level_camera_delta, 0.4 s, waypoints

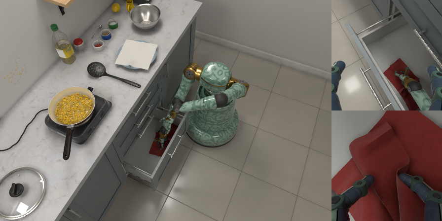R -115 1987 920, -24 85 -47, -51 31 81, 24, tips 0 -18 96, 0 17 96. L -61 1508 842, -53 80 -28, -47 0 88, 83, tips 0 48 97, 0 -48 97. Camera 2193, -3 84 54, 100 3 0

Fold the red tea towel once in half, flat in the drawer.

R499498496500500500481t500509499i500490499 L500500500t500499500i500500500
